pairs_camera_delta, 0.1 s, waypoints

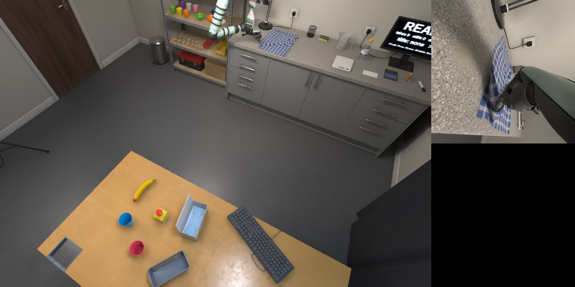R 462 -1078 2444, 54 76 35, 69 -64 33, 0, tips 9 53 121, 19 35 119, 5 46 63, -12 43 56, -28 40 51. Base. Camera 1442, 0 -59 -80

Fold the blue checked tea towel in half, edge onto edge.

position x=-10 y=+0 z=+3 rotation rx=-7.3 ry=-0.4 rz=-11.1 grip=+1 thumb thumb_x=+8 thumb_y=+12 thumb_z=-5 index index_x=+0 index_y=-6 index_z=-3 middle middle_x=+0 middle_y=-2 middle_z=+1 ring ring_x=+0 ring_y=-1 ring_z=+0 little little_x=+0 little_y=+0 little_z=+0 | base forward=+0 left=+0 turn_left=+0.0
